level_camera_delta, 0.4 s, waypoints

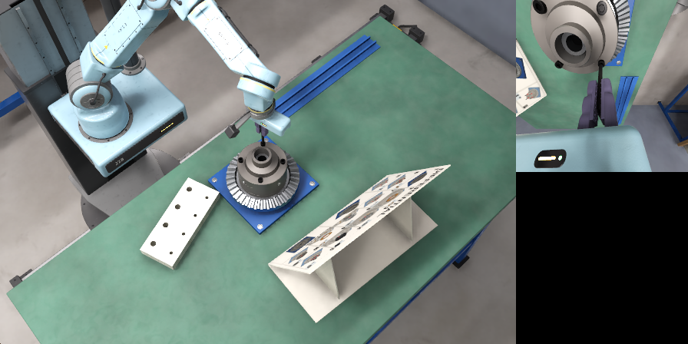R -40 1260 838, 0 100 0, -82 -1 58, 5. Base. Camera 1453, -3 87 49, 100 4 0

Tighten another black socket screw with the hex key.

R502499498500409500495
